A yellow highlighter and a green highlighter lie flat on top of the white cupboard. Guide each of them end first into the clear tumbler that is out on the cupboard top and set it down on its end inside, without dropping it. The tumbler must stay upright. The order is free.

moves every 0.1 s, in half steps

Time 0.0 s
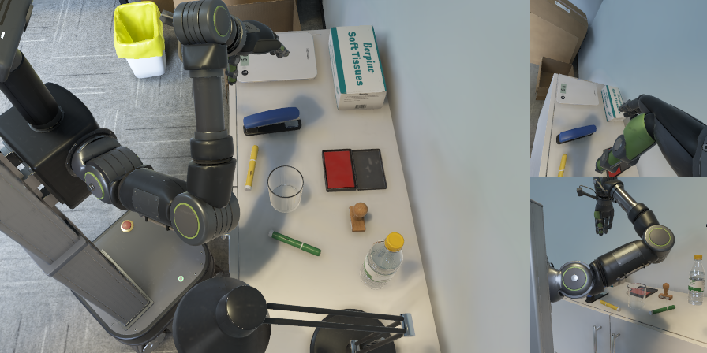C562 R491669404500600500569500573083t516498613i525600610m507602614r489602610l471598591e470677329

R498498500
Ri499500500m500499500
Ri497500500m499483499r499492502l500498501
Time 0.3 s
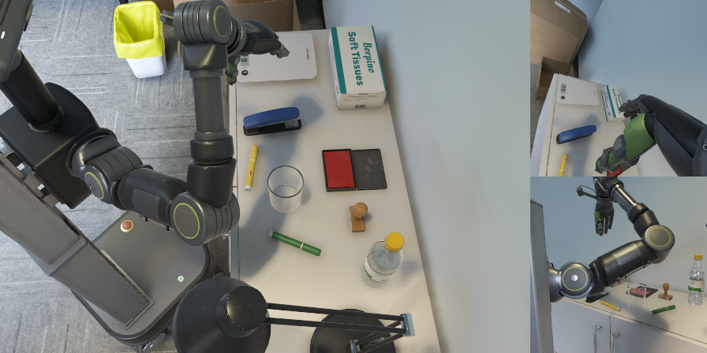C562 R491669404500600500569500573083t516498613i525600610m507601614r489602610l471597591e470677329

R498500502i494500500m499459487r498467499l501481506
Ri494500499m499451466r499446480l502457498
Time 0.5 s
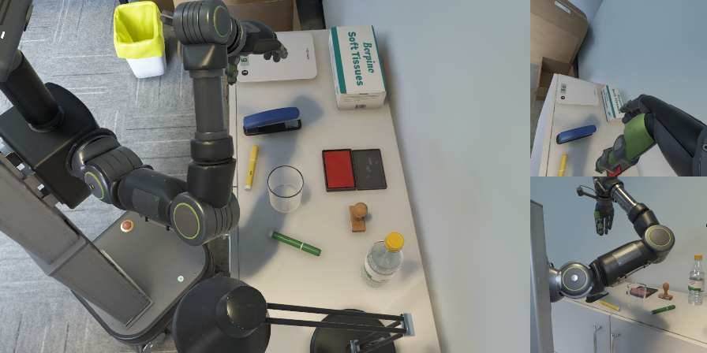C562 R491669404500600500569500573078t516498613i522600610m506585613r488591612l471593593e470677329

Ri495500499m500466462r500454457l503449477
Rr501476456l503464464
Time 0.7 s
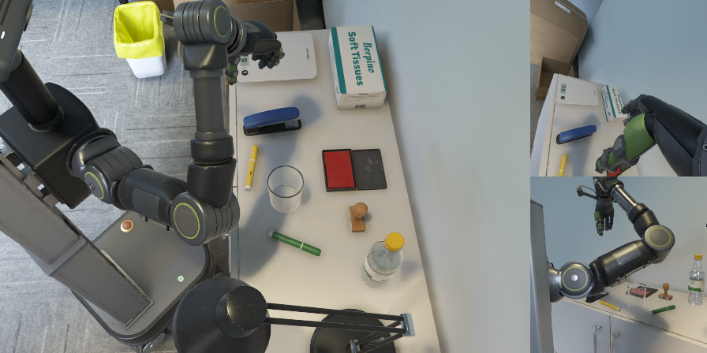C562 R491669404500600500569500573061t516498613i518600609m506551581r487546583l473549583e470677329

Rm501497487r501496471l501487468
Rm501498494l500499486
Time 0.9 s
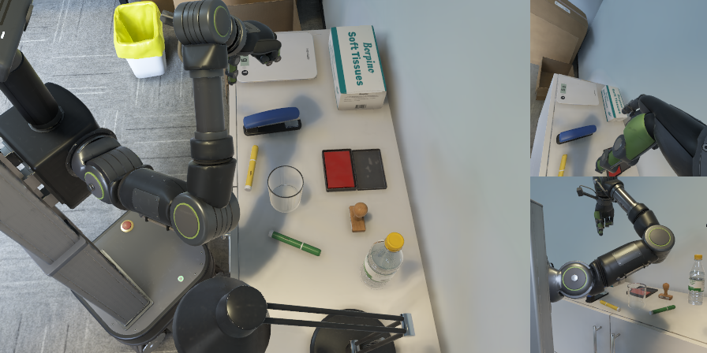C562 R491669404500600500569500573061t516498613i517600609m506550575r488546566l474543561e470677329

Rm500499495r500500496l501500496
Rm500500497r500500498l500500498
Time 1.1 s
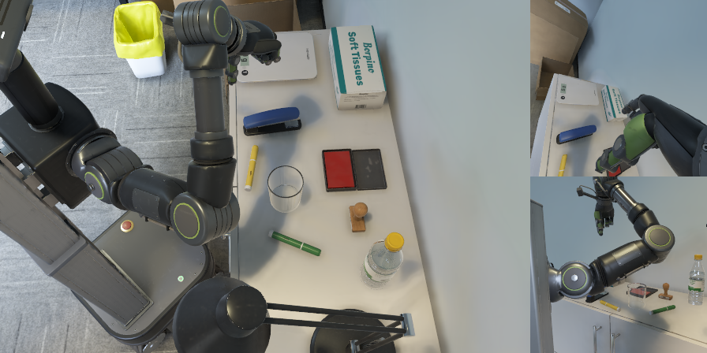C562 R491669404500600500569500573060t516498613i517600609m506549572r488546564l474543560e470677329

hold
Rl500501498
hold
R496500503t500503500i499494501
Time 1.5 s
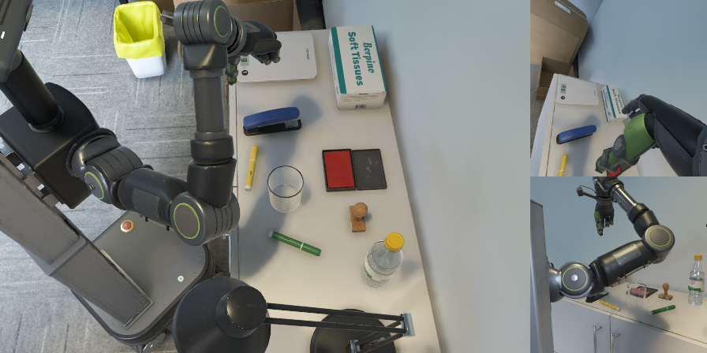C562 R491669404500600500569500573061t516498613i517600609m506550571r488546563l474544558e470677329

R492504512498504498500t500508499i500487494
R488512522493510497500t500511495i502482488
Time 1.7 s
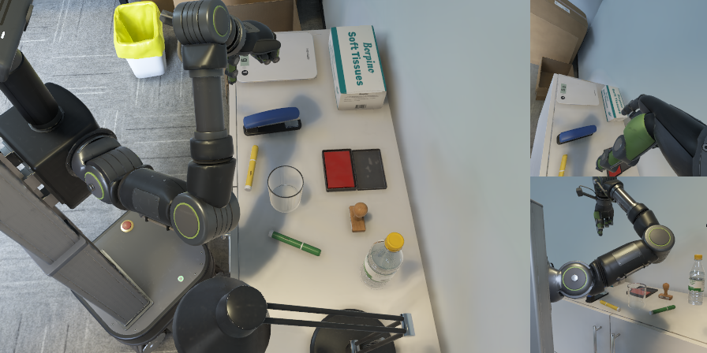C562 R490669405500600500569500572054t516501613i517594609m506550571r488546563l474544558e470677330

R480530538489520496500t501512491i502487488e506484523
R473548545487528496500t502513486i502491493e509484529
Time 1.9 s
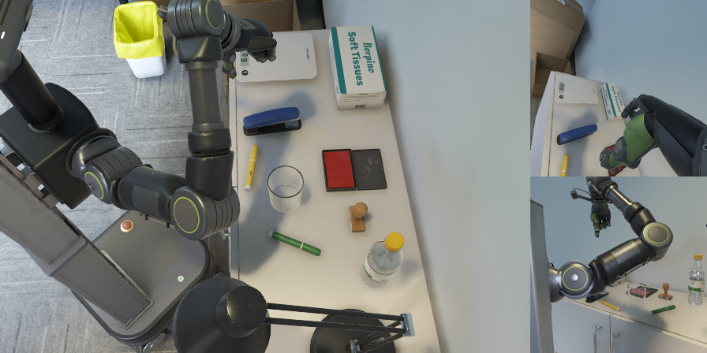C562 R489672408501600496574502567040t516509610i519582599m506550571r488546563l474544558e471675332

R476566537485530494500t502511487i501497498
R481576520485532494500t501510492i500495500
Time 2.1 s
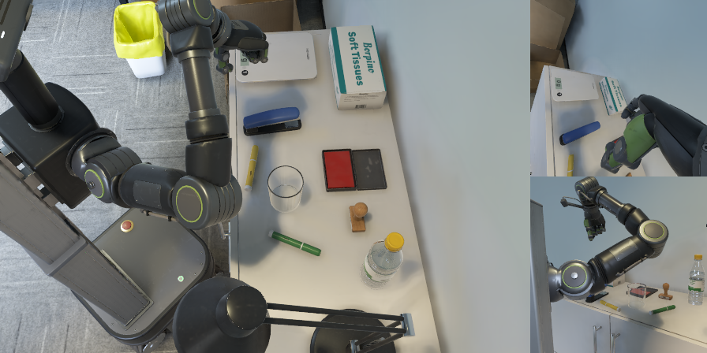C562 R487677412502600492579504561033t518515603i519579598m506550571r488546563l474544558e472674335

R489582504485532494500t500504499i500499500
R493582493485532494500t500505500i501492499m500500499r500500499l500500499
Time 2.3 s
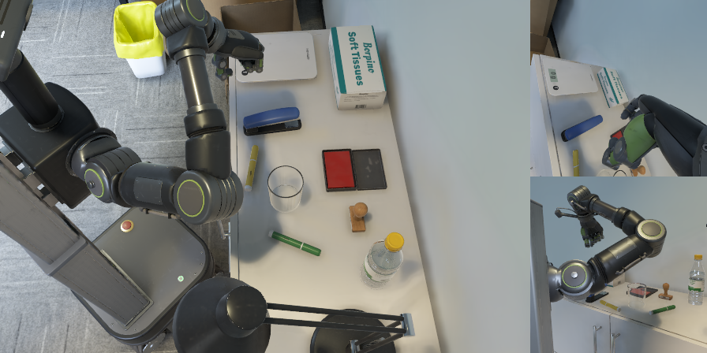C562 R485687413502599485587505548026t518521598i520577598m506550571r488546563l474544558e472673336

R498582486483532493500t500502499i500498500m500501500r500501500l500499500
R501580482483532493500t500503497i500497499m500500499l500499500
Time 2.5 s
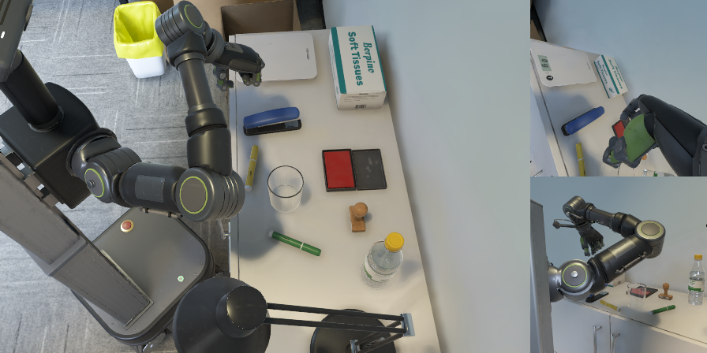C562 R485694412502598480591506540023t518523599i520574597m506550571r488546563l474544558e473674337

R503580479483532495500t501511496i501492498m500500498r500500498l500500499
R504582477483532495500t500500499i500501500m500499500r500500501l500501500
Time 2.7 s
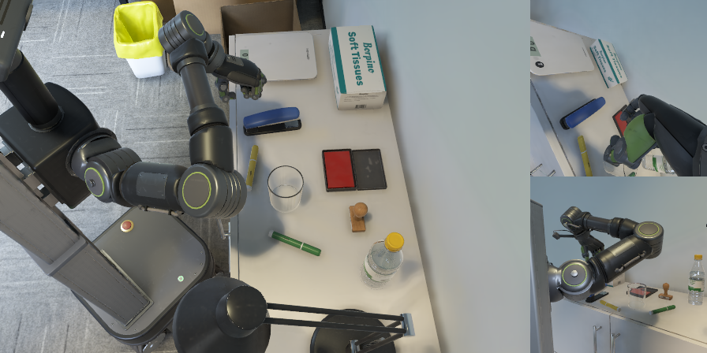C562 R485705409502596472596506526019t518526597i520572597m506550570r488547563l474543558e474675338

R504580477483532495500t500500501m500500501e502492514
R504580477485532494500r500500501l500500501e497480519
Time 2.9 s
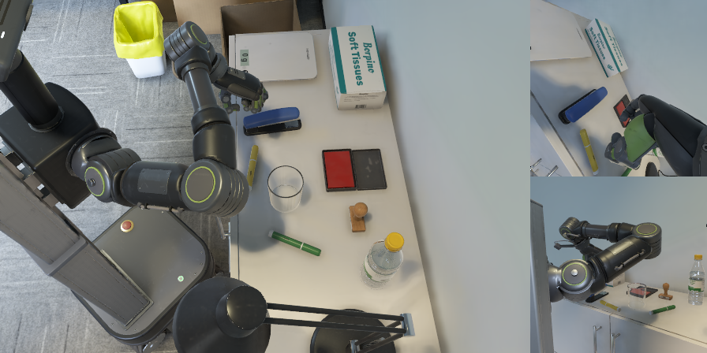C562 R486714406499594466599506514018t519527596i520572597m506550570r488546563l474544557e475674340

R506578479485532493500e496472523
R507576481485530494500e496470535
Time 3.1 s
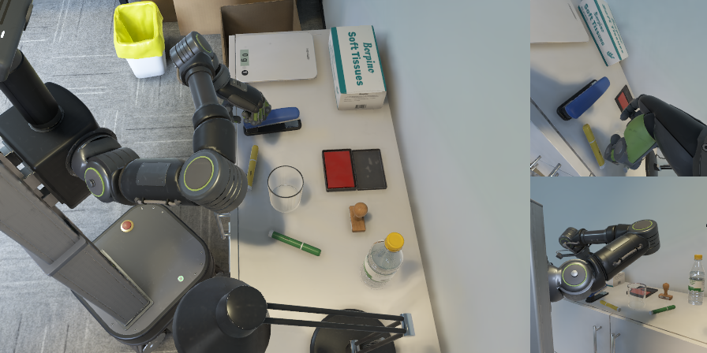C562 R486720404498593463600504505020t518526597i520574597m506550571r488547564l474544558e474672342

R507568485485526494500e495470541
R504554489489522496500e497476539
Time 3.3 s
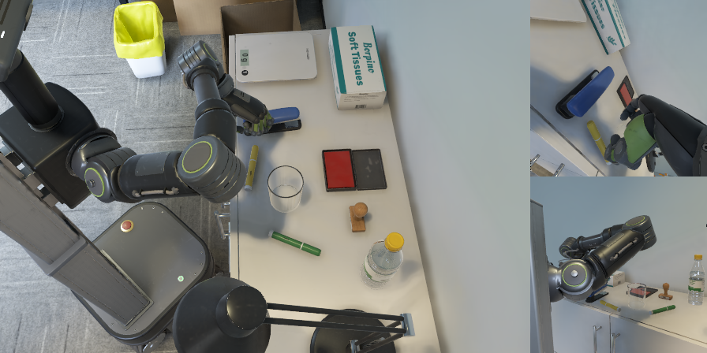C562 R487728402495591458600502494020t518526598i520574597m506550571r488546563l474544558e474668347

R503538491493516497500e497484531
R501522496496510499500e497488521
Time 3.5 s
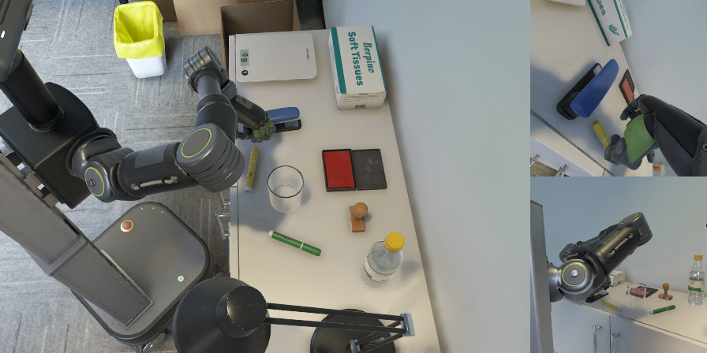C562 R488734400493589454599500485020t518526598i520574597m506550571r488546563l474544558e474667350

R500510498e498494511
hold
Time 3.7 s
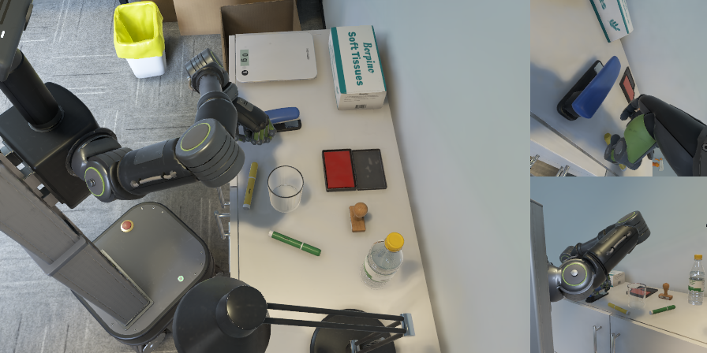C562 R488735400492588454599500483020t518526598i520574597m506550571r488546563l474544558e473666352

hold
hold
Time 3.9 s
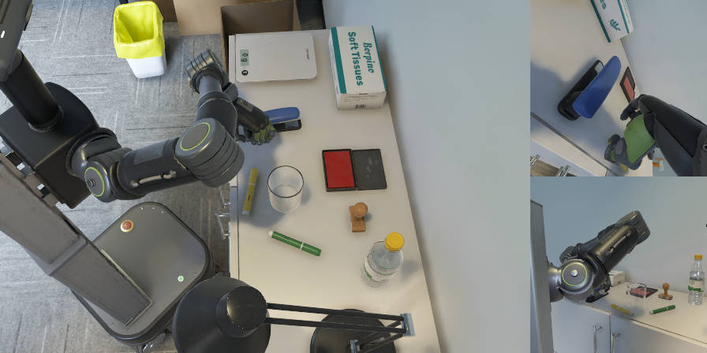C562 R488735400492588454599500484020t518526598i520574597m506550571r488546563l474544558e473666352

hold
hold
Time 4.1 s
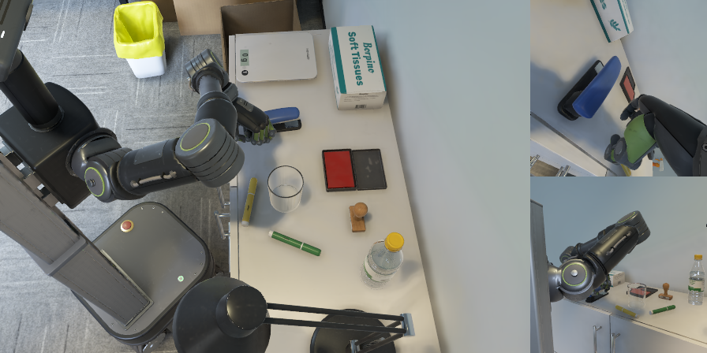C562 R488735400492588454599500484020t518526598i520574597m506550571r488546563l474544558e473666352

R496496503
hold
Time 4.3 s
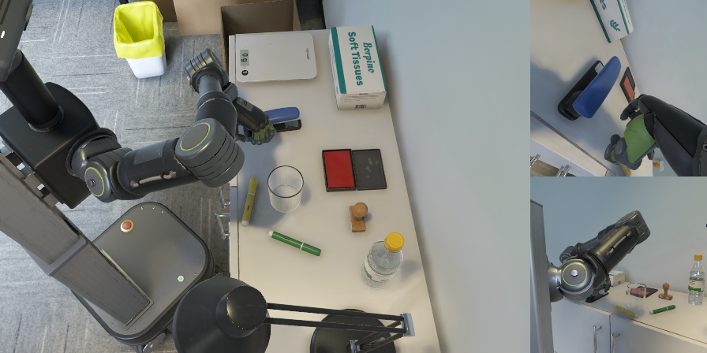C562 R488735400492588454599500484020t518526598i520574597m506550571r488546563l474544558e473666352

hold
hold
R497500484494500501500e493492495
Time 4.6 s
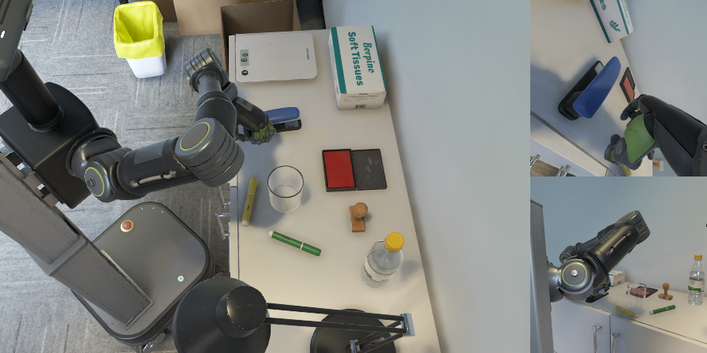C562 R488735400492588454599500484020t518526598i520574597m506550571r488546563l474544558e473666352

R497500468488500502500e488484490
R497500446480500503500e489490482
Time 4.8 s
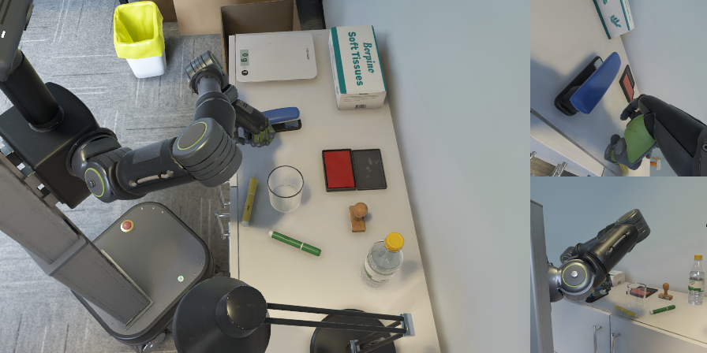C562 R488735398492587452599500484020t518526598i520574597m506550571r488546563l474544558e472664351

R496500432476500502500e491498473
R495506426474500502500e487494474
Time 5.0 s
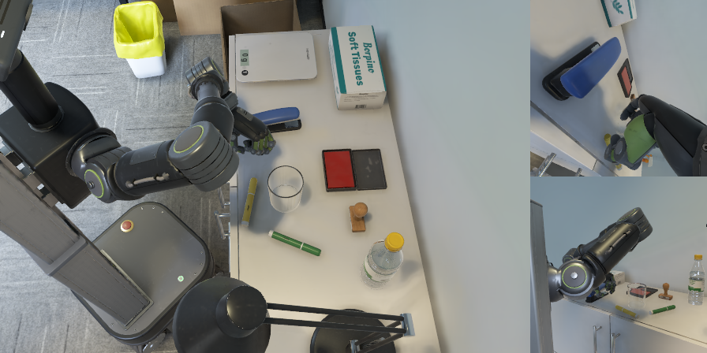C562 R487735390491582444599500484020t518526598i520574597m506550571r488546563l474544558e471664348

R496514428476500504500e486490480
R496528444482500503500e489488496
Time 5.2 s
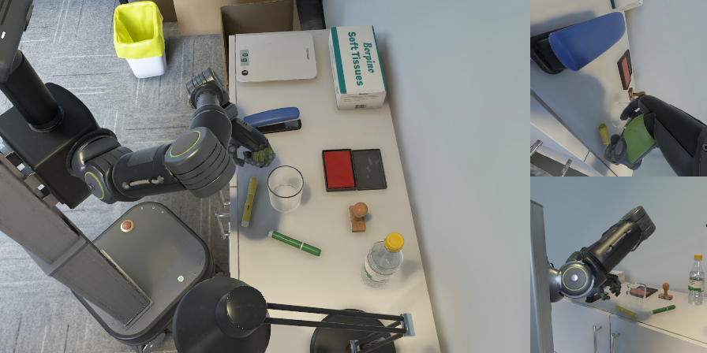C562 R487736382489577437599500484020t518526598i520574597m506550571r488546563l474544558e469663345

R497540462488500500500e494488513
R498542478e502494522
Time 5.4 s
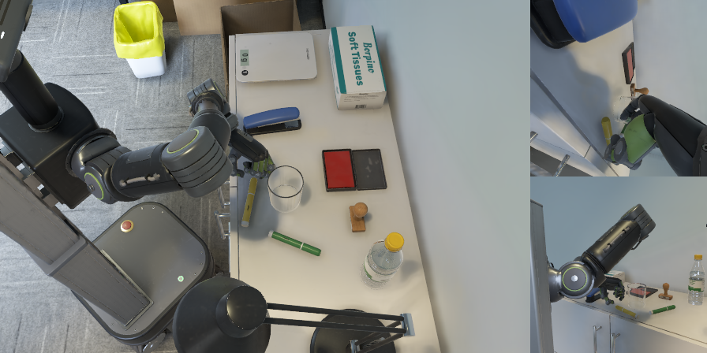C562 R486740377489574433599500484020t518526598i520574597m506550571r488546563l474544558e469662346

R499536492
R498524498
